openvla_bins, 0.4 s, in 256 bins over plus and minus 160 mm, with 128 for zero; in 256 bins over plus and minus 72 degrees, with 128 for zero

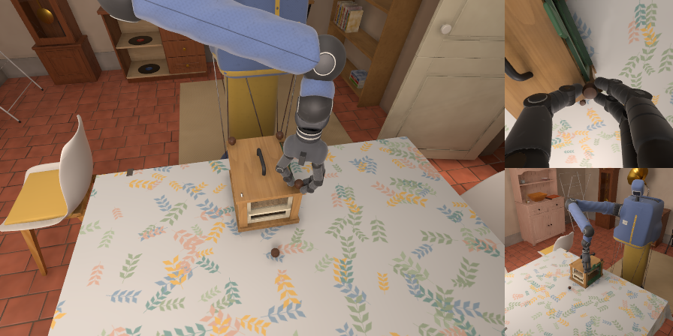R 135 42 764, 0 68 73, 95 24 -22, 18, tips 0 -21 177, 15 19 178, -15 19 179. Base. Camera 785, 0 -68 -73

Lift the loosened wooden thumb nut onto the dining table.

127 129 128 128 113 112 0 128 136 124 128 121 125 128 120 125 128 128 128
